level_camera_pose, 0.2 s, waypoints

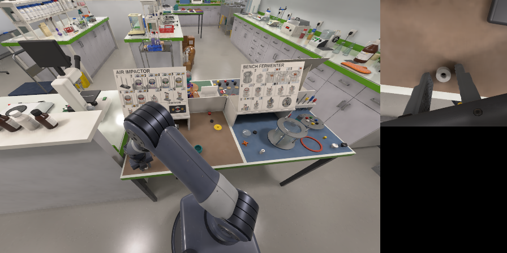R -264 737 314, 0 100 0, 85 0 52, 34. Base. Head -6 49. Camera 751, 0 75 66, 100 0 0
R434684329500600500585500552034 B500500500 E500500

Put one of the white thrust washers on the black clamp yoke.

R434684329500600500585500553014 B499500500 E499499
